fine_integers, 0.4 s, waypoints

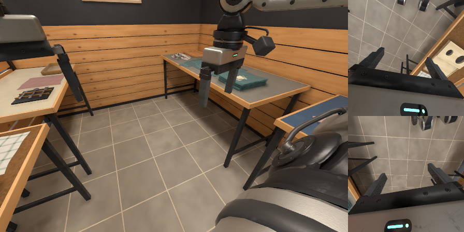R 284 -369 302, 0 0 -100, 0 100 0, 110. L 403 -8 357, 0 0 -100, 0 100 0, 110. Base. Head -41 36. Camera 106 -57 473, 62 -53 -58, -65 -76 0
28389,-36860,30238,3,31400,3,11000,40314,-791,35667,-18,31402,-3,11000,0,0,0,-7110,6237

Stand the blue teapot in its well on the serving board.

28448,-36855,30220,0,31416,3,11000,40384,-778,35640,-22,31419,-6,11000,8959,0,1,-7107,6240
